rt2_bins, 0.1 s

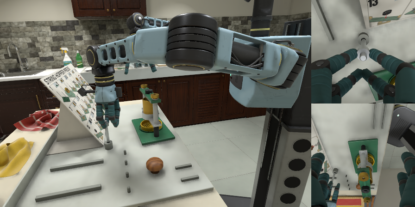R 528 -70 241, -10 24 -97, -92 -38 0, 112, tips 18 -66 131, 19 66 131, -19 66 131, -19 -66 131. L 559 236 114, 0 0 -100, 14 -99 0, 14, tips 19 15 131, 19 -15 131, -19 -7 131, -19 4 131. Base. Camera 295 754 377, 19 -92 -34, -98 -18 -4

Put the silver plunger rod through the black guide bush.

0 128 128 128 128 128 128 0 128 128 128 128 128 128 128 128 128 128 128 128 128 128 130 128 128 128 255 128 128 128 128 128 128 128 128 128 128 128 128 128 128 128
